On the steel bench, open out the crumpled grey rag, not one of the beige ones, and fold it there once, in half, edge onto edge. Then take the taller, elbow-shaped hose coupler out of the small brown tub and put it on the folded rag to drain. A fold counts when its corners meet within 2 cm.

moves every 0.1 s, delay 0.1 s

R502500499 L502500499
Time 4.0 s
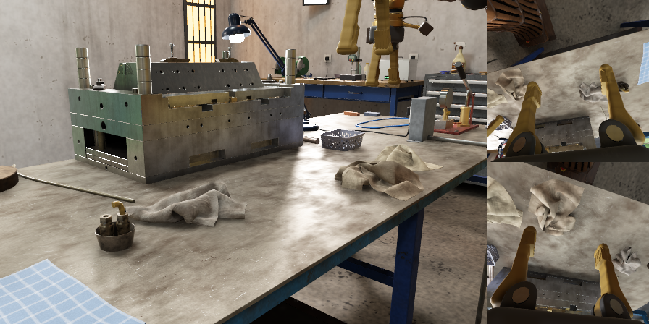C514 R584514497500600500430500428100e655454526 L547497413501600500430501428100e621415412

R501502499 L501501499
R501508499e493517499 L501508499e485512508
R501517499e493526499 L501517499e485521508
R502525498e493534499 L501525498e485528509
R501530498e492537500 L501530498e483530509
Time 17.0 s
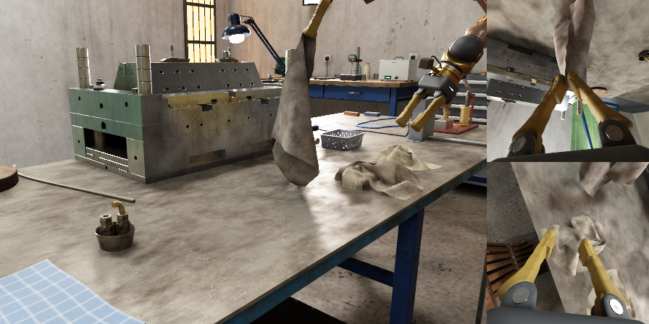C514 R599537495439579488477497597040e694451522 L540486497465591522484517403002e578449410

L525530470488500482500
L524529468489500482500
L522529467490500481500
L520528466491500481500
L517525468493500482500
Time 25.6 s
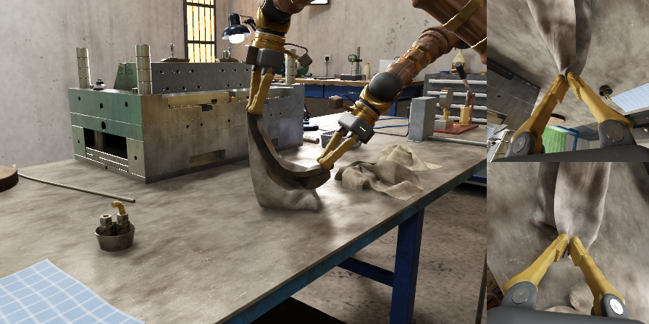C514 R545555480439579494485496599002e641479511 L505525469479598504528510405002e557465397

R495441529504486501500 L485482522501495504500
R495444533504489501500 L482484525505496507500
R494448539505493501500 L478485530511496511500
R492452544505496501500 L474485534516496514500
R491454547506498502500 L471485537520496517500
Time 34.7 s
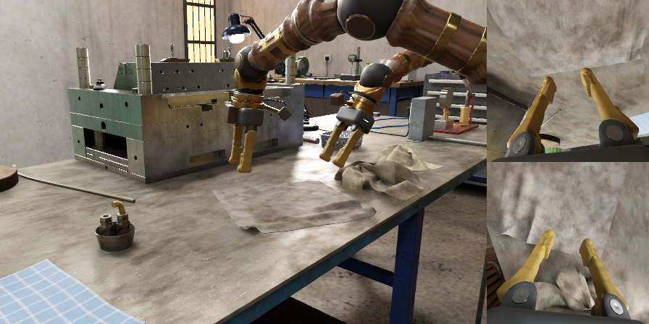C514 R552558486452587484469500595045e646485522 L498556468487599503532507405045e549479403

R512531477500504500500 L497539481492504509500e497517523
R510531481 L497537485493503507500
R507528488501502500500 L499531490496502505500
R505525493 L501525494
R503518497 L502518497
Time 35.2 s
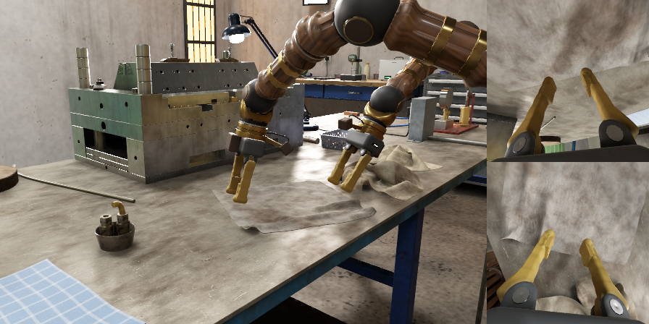C514 R556571478452587487473500596045e642486517 L496572461476597494527500404045e549482406

R503512499 L502512498
R502507499
R502503498 L502504498
R502503498500500500500
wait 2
R502505499500499500490 L501505498500499500490
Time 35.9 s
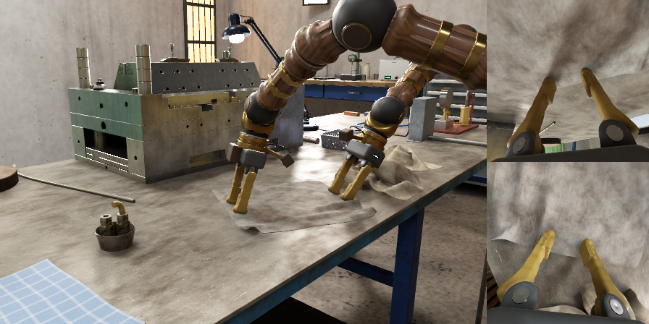C514 R556576477451586487474500597045e640488516 L496576461475597493526500403045e548483407

R502506499500498499490 L501506498500498499490
R502506499501499499490 L501507498500499499490
R502506499501500499490 L501507498500500499490
R502507499500500499490 L501507497500500500490
R502507499500500499490 L501507497500499500490
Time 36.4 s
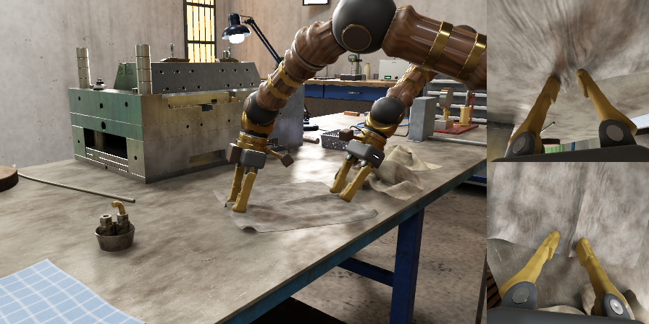C514 R556576477451586487473500596026e640488516 L496576461475597493527500404027e548484408

R502507499500500499490 L501508497500500500490
R501507499501501499492 L501507498500501500492
R501507499501501499493 L501507497500501500493
L501507498500500499495
R502506499500500500500
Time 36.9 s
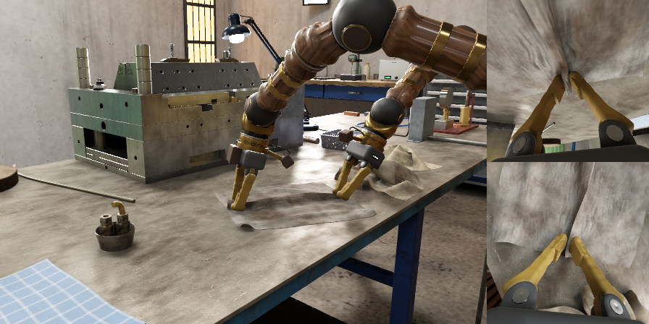C514 R556576477452587487474500596005e640488516 L496577461475597493526500404006e548484408

hold
hold
hold
R502497496 L501496496
R502486494 L502485493499500500500
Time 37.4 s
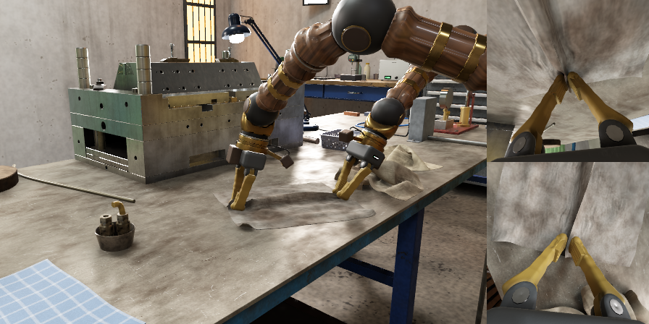C514 R556576477451586487474500596005e640488516 L496577461476597493527500404003e548484408

R503469490500500499500e503493500 L503468489
R504453486500500500495e506486499 L506452486500500501500
R507449479 L508447480
R508450472 L509449473
R510453466 L510452466
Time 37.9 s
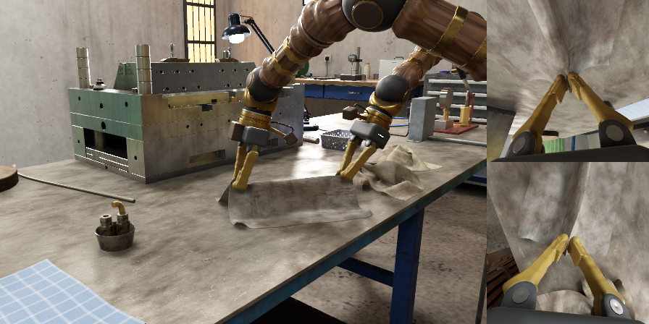C514 R557561472452587487474500596002e643480514 L498562456475597493526500404003e550476400

R511454463 L511454463e509482475
R511456462 L511455461
R511458462 L511457462
R510464467 L510463467
R508472475 L508471474
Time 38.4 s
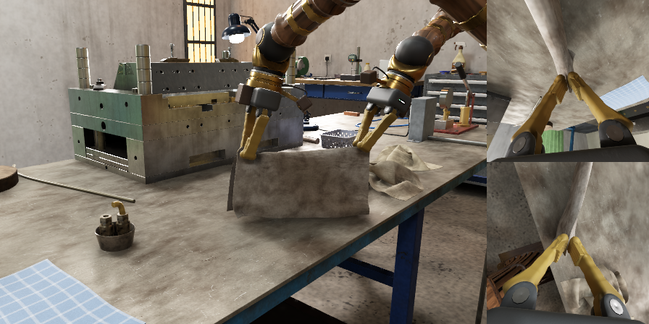C514 R561542457452587487474500596002e645469506 L502542441475597494526501403003e556466382

R505483485 L505482484
L503492492499500500500
hold
R501499499500500500500 L501499498
hold
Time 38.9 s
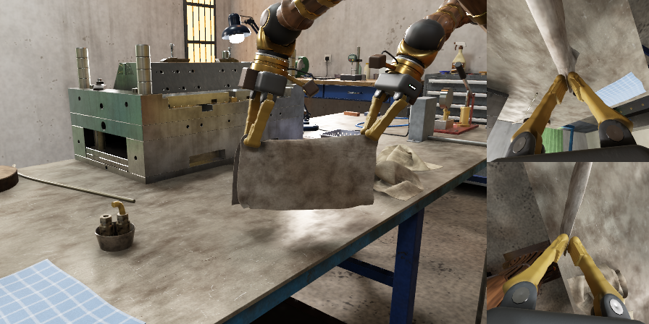C514 R562537452452587487474500596002e646466503 L503537436475597493526500403003e559463375

hold
hold
hold
hold
hold
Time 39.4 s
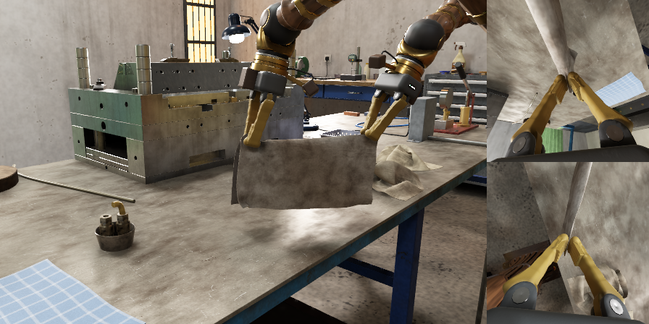C514 R562537452452587487474500596002e646466503 L503537436475597493526500403003e559463375

R501503502 L501506501
R500508506 L500514505
R498514515 L497523514
R496518524 L494526523
R493519534 L492525532
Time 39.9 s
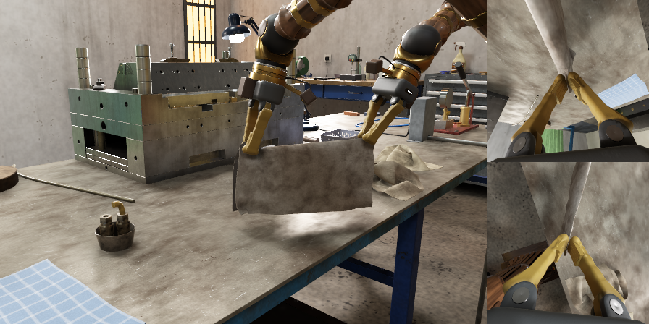C514 R562540455452587487474500596002e646467504 L502542439475597493526500403003e557465378

R491519541 L491522539
R489521544 L490521543
R489524544 L490522543
R490530541501501501500 L490526540
R491535539 L491529537
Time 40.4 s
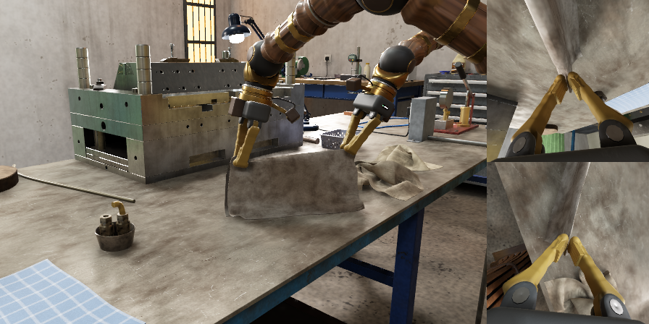C514 R556551475452587487474500596002e646477516 L497554459476597492526499404003e552473400

R492538536 L492531535
R492539535 L492531534
R493537533500500500500 L493531531
R493533530 L494529529
R494528527 L495527526502500502500
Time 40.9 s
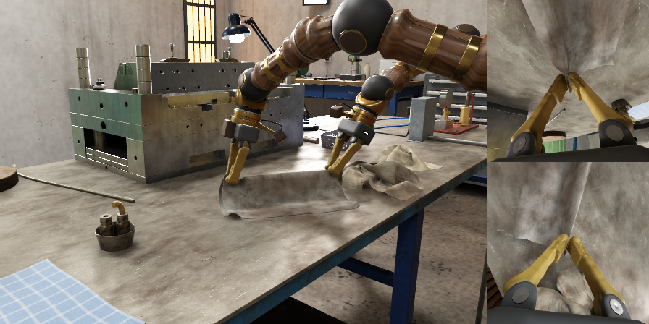C514 R553566489452587487474500597002e645487522 L493566473476597492526499404003e550484414

R495523524 L496523523503500503500
R497516519 L497517517504500504500
R498510514 L498510512504500504500
L500504506
hold
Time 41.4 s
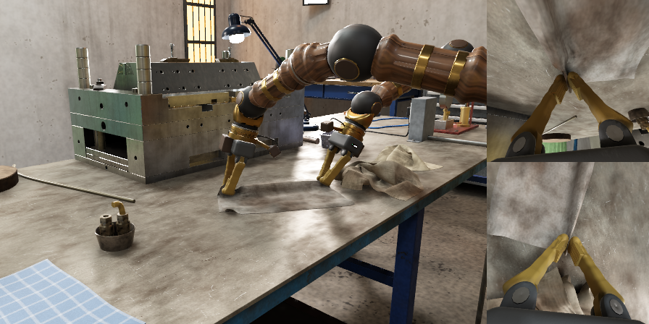C514 R550574499452587487474500597002e645496526 L491575482472596496527504404003e550495424

hold
hold
R502492496 L504491495
R503483493 L504483492499500500500
R504470489 L506469487498500499500e503498507
R505460484 L507459483497500498500e503493504
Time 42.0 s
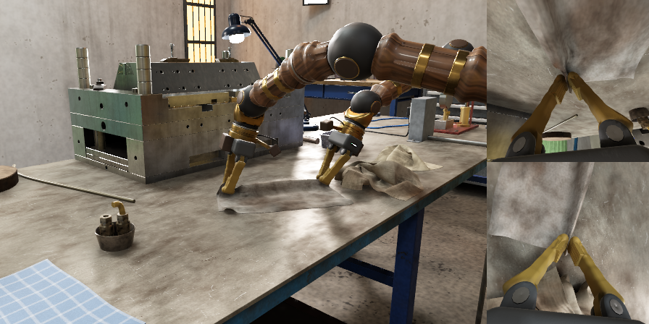C514 R550573499452587487474500597002e645495526 L491573482472596497526505404003e551493423

R506454479500499500500 L509452477497499498500e503485496
R508451474500498500500 L510450472498498498500e502482489
R509450470500497500500 L511450465e502477481
R511451467500497500500 L512450461499497499500
R512454466500496500500 L514453458499496500500
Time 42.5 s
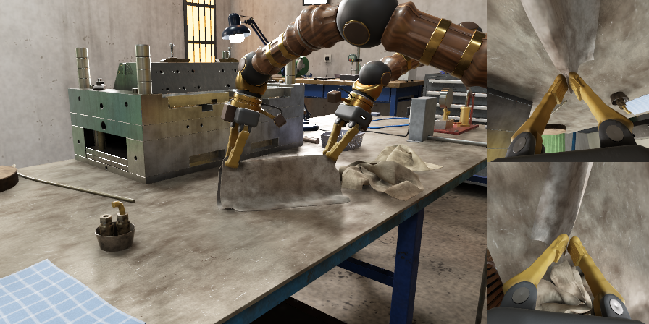C514 R552554490452587486472500596002e648484524 L494554473474596494528501404003e552479414

R514458466500495500500 L517457456500495500500
R518467467500493500500e502490494 L523467453500493500500
R522477468500491500500 L529477450500491500500
R525485469500489500500 L534486448499489500500e510483468
R526490470499489500500 L537491447499488499500e512485468
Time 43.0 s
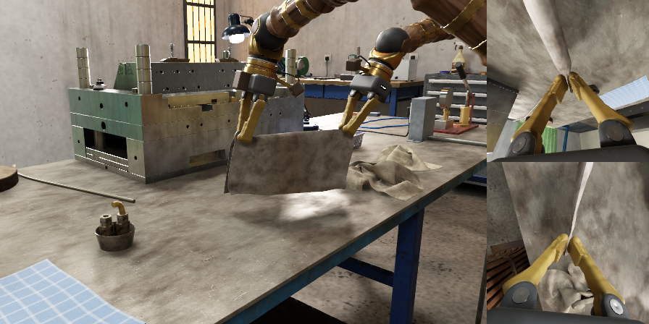C514 R559538476453587483464499593002e651474519 L501538454475596492535502406003e557465393

R527493471500488500500 L539493446499487499500
R528494470500488500500 L540494446499487499500
R528496471500488500500 L541496447499487500500
R527499472500488500500 L541499449499487500500
R524501475500489500500 L538501454499488500500
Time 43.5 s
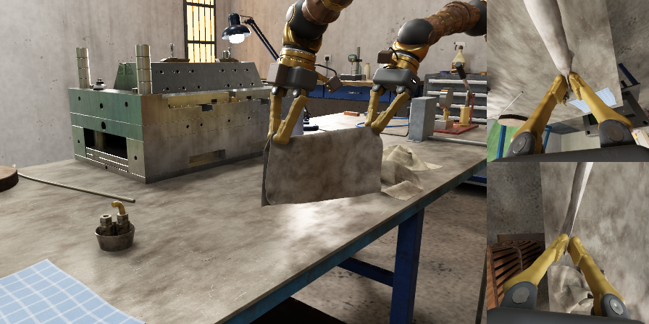C514 R570534463457587475448499586002e654471520 L517535432477597488551501414003e565458371

R522503478500490500500 L534503459500489499500e502510473
R520504480499490500500 L532504463499490498500e480541461
R521507480499490499500 L534507462498490498500e465571455
R521512478497490497500 L532506461498489499500e466582457
R520522479495491495500 L529513464497490498500e475566477
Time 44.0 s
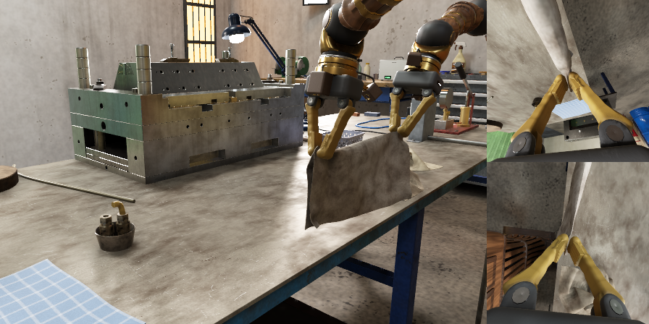C514 R579536454462586468436500576002e655471521 L533539414482597482563497423003e565469350

R517532483492493492500 L524523471494491495500e481542496
R511541490489496489500 L516535481490494491500e483513515
R507543494489498489500 L511543486487496488500e482495528
R504536497490499491500 L506536492490498490500
R503526498493499493500 L504526495493499493500
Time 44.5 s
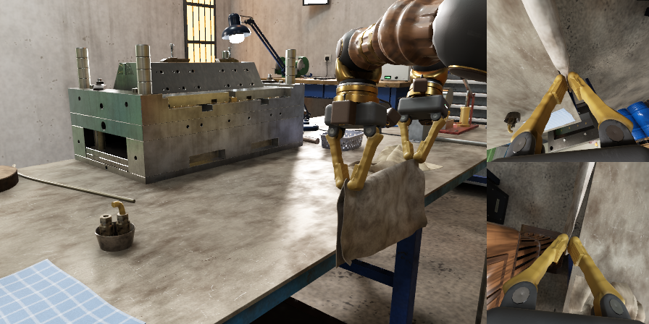C514 R585550448476585454430517569002e649483525 L542550404493595471571484431003e557491343

R502514498 L502515497496500496500
hold
R502501499
R502500499
hold
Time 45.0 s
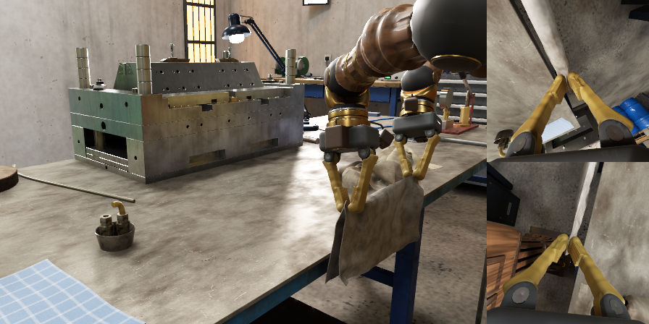C514 R585557447481584449430526567002e647491527 L542558404499593464569475433003e554489347

hold
hold
hold
hold
hold
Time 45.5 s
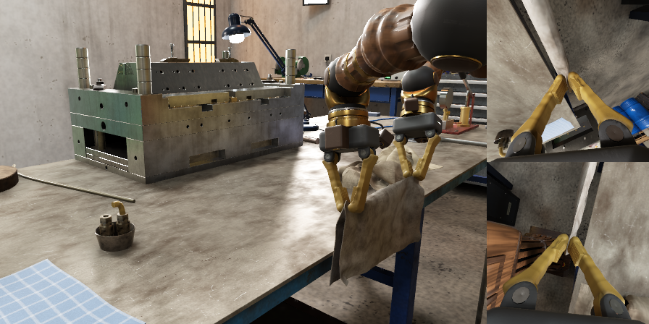C514 R585557447481584449430526567002e647491527 L542558404499593464569475433003e554489347

R496499504 L497499502
R490499509 L491500507501500500500
R482500517501501501500 L482501515
R476501523501501502500 L476502521502500501500
R473501526502501502500 L473503525
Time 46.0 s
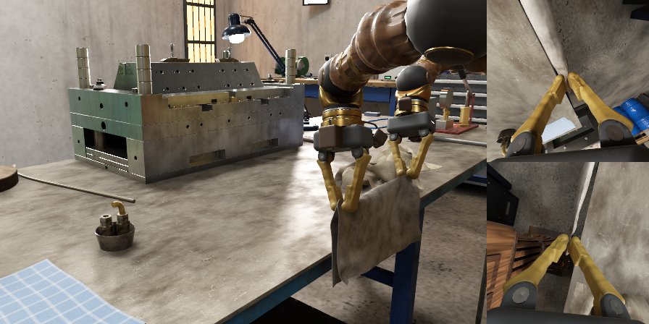C514 R582557450481584449430525567002e647493527 L539558406499594465569475432003e553487351

R472502527 L472504526
R471504527 L472505526501500501500
R472506527501500501500 L472506526
R472508528501500502500 L472508527502500502500
R472510528502500503500 L472510527502500503500
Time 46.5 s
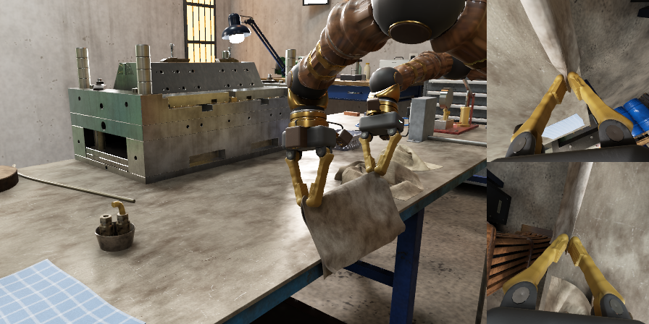C514 R568559464480584450430523568002e645501528 L526560419499594466570476432003e549482369

R472514528504501504500 L472513527504500504500
R472518527506501506500 L471517527506500506500
R473522526508500508500 L472519526508500508500
R474523526509500509500 L473520524509500510500
R477523523509500509500 L476520522509500510500
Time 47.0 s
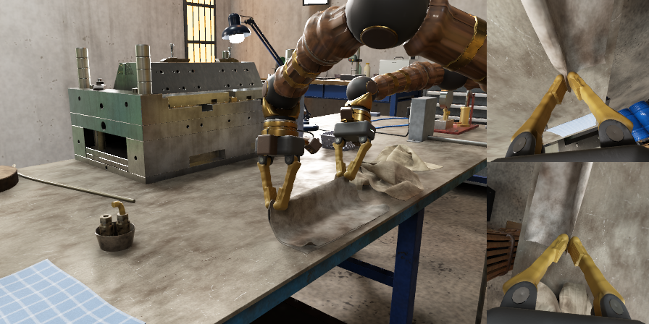C514 R557565475474586455429515569002e642506526 L514567431493596471571485431003e546483379

R480521520508501509500 L479519519509500509500
R486516515506501506500 L485516514
R491511510 L490512509
R496505505 L495506504
R499501502501500501500 L499502500501500501500
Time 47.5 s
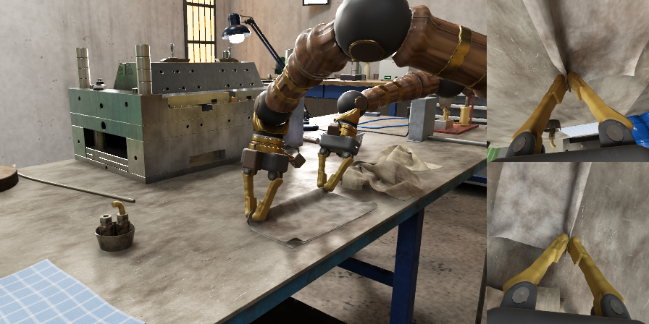C514 R548574484466587464429501570002e640510524 L505575439483597481572499430003e544487384

hold
R502499499 L501499498
hold
hold
R502498499500500500533 L501498499500500500532
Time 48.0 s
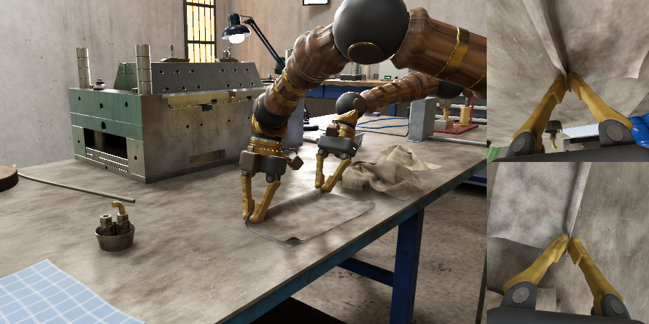C514 R548575484465587464429500570002e640511523 L505575440483597482572500430003e544488385

R501497500 L500497499
R499497501 L499497501
R497497503 L497497502
R494493506 L494493506
R493487509 L491487508
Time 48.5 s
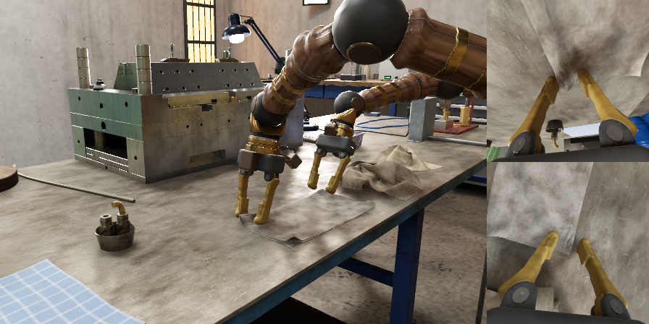C514 R546574485465587464429500570035e640511523 L504575441483597482572500430035e544488386

R494475509 L493478507500502500500
R499465507 L497471502500504499465
R509458503 L506472493501510497500
R519457501 L513478484502517495500
R527460499 L521489476502523492500
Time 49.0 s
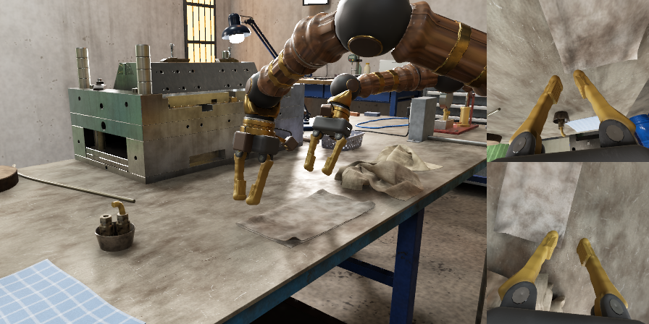C514 R546562489465587464429500570035e640507523 L502565442484597484566499425012e545485386

R532462497e518479515 L525496472503527491500
R535464498499500501500e521480517 L527501470503528490500
R536463498498500502500 L527503470503528490500
R537461500494500505500 L525505472503526491500
R537458502490500509500 L523508476503523493500
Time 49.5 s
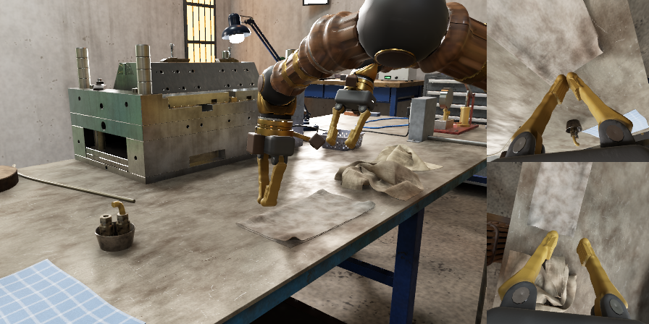C514 R559545488463585463429500570035e651494531 L512565431492599494531496405000e547488366

R537456505486499513500 L520510480503520494500
R535456506484499515500 L518511484503517495500
R529464505485499514500 L514510487502513496500
R521473504489500510500 L510507490501509498500
R512485502493500506500 L506504493
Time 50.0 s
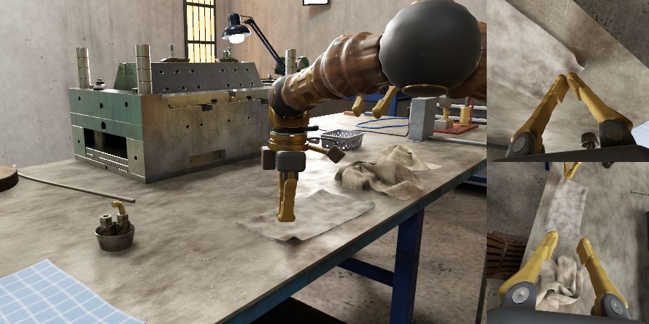C514 R573528490449568448428500570035e672494545 L520569424499600499504499400000e549496353

R506493500 L503501496
L502500498500500499500
L501499498
hold
hold
